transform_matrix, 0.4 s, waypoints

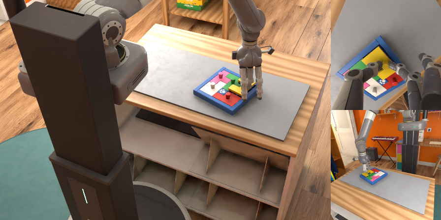R 578 -312 81, -6 -3 -100, -84 -54 7, 13, tips 0 -20 175, 30 95 176, 0 16 178, -30 95 177. Camera -698 -673 1170, 63 37 -69, 46 -89 -6
matrix: 0.543 -0.837 -0.061 0.578 -0.840 -0.543 -0.027 -0.312 -0.010 0.066 -0.998 0.081; gripper: 0.013; thumb: 0.000 -0.020 0.175; index: 0.030 0.095 0.176; middle: 0.000 0.016 0.178; ring: -0.030 0.095 0.177

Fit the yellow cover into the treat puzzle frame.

matrix: 0.543 -0.838 -0.047 0.578 -0.840 -0.542 -0.024 -0.315 -0.005 0.053 -0.999 0.073; gripper: 0.000; thumb: 0.000 -0.002 0.168; middle: 0.000 -0.011 0.164; ring: -0.030 0.095 0.176
